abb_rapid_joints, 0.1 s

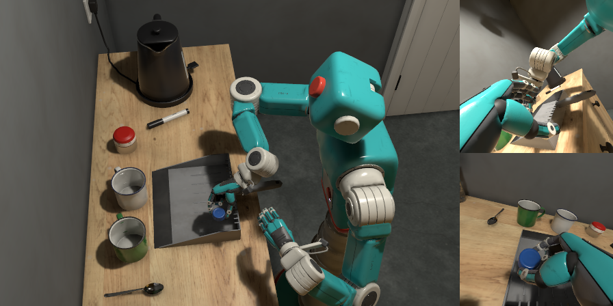R joints 95 23 -93 122 -144 84 -41, 363 46 895, 23 55 -80, 92 -39 0, 17, tips 10 11 82, 9 49 83, 4 29 45, -6 27 40, -14 26 36. L joints 7 24 28 137 109 -87 -14, 237 111 936, -2 -74 -67, -48 60 -64, 52, tips 9 0 82, 14 -62 83, 3 -62 83, -8 -62 80, -19 -63 71. Torso joints 270. Camera 415 691 1916, -8 -63 -78, -99 12 0
T_ROB_R: MoveAbsJ [95.4,22.9,-93.5,122.4,-144.0,83.6,-40.8], vmax, fine, tool0;
T_ROB_R: g_MoveTo 17.5;
T_ROB_R: Set_thumb [10.0,11.4,82.2];
T_ROB_R: Set_index [9.5,48.8,82.9];
T_ROB_R: Set_middle [4.2,28.8,44.6];
T_ROB_R: Set_ring [-6.4,27.5,39.9];
T_ROB_R: Set_little [-14.0,26.2,36.2];
T_ROB_L: MoveAbsJ [6.7,24.5,28.4,137.0,108.9,-86.8,-13.7], vmax, fine, tool0;
T_ROB_L: g_MoveTo 51.6;
T_ROB_L: Set_thumb [9.4,-0.5,81.9];
T_ROB_L: Set_index [13.9,-62.0,82.7];
T_ROB_L: Set_middle [2.7,-61.9,82.7];
T_ROB_L: Set_ring [-8.2,-62.3,80.2];
T_ROB_L: Set_little [-18.6,-62.8,70.6];
Set_torso [270.1];

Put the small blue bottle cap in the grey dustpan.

T_ROB_R: MoveAbsJ [95.7,28.8,-93.4,119.7,-143.6,75.4,-46.9], vmax, fine, tool0;
T_ROB_R: g_MoveTo 2.6;
T_ROB_R: Set_thumb [10.2,17.9,81.3];
T_ROB_R: Set_index [10.1,42.8,81.9];
T_ROB_R: Set_middle [4.2,28.8,45.3];
T_ROB_R: Set_ring [-6.4,27.6,39.8];
T_ROB_R: Set_little [-13.4,26.2,36.7];
T_ROB_L: MoveAbsJ [8.0,20.9,16.2,139.9,100.9,-85.2,-20.4], vmax, fine, tool0;
T_ROB_L: g_MoveTo 51.8;
T_ROB_L: Set_thumb [9.4,-0.4,81.9];
T_ROB_L: Set_index [13.8,-62.1,82.7];
T_ROB_L: Set_middle [2.7,-62.0,82.7];
T_ROB_L: Set_ring [-8.3,-62.2,80.2];
T_ROB_L: Set_little [-18.6,-62.9,71.1];
